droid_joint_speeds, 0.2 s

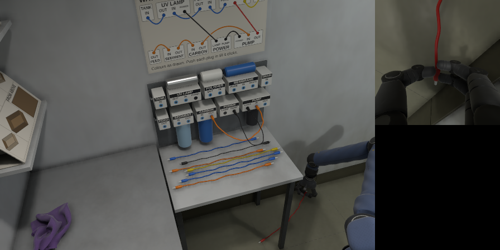R joints 71 100 -115 88 -44 4 92, 309 -928 104, 5 -2 -100, 97 -23 5, 2, tips 0 -15 158, 15 8 161, -15 12 160. Torso joints 143. Base. Camera 328 638 1883, 38 -70 -61, -91 -41 -9

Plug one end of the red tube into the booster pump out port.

[-0.02, 0.29, 0.39, 0.38, -0.40, -0.13, -0.21, 1.00, 0.000, 0.000, 0.000, 0.000, 0.000, 0.000, 0.000, 0.000, 0.000, 0.000, 0.000, 0.000, 0.00]
